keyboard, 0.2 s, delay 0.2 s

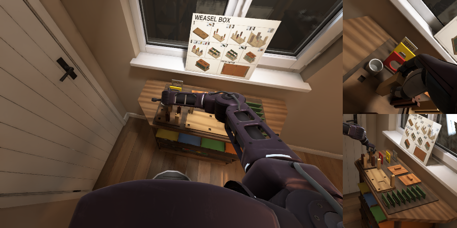R -6 604 449, 0 100 0, 22 0 97, 20, tips 13 23 105, 20 56 106, 5 56 105, -8 34 52, -17 33 47. Base. Head 3 58. Camera 722, 0 85 52, 100 0 0

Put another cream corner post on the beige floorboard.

> d10 r40 s10 x15 little 0 1 -1
